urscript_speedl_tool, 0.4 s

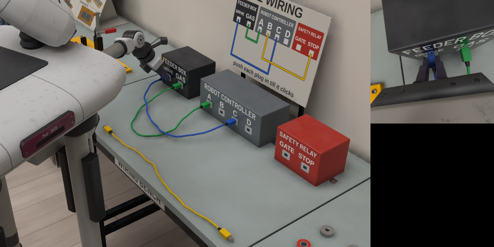R -80 991 1893, 46 82 34, 59 0 -81, 17. Base. Camera 1049, 0 54 84, 100 0 0

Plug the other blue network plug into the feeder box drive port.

speedl(in_tool([0.000, 0.000, 0.000, -0.01, 0.00, 0.00]), a=5)
rq_move(166)
set_base([0.000, 0.000, 0.000])
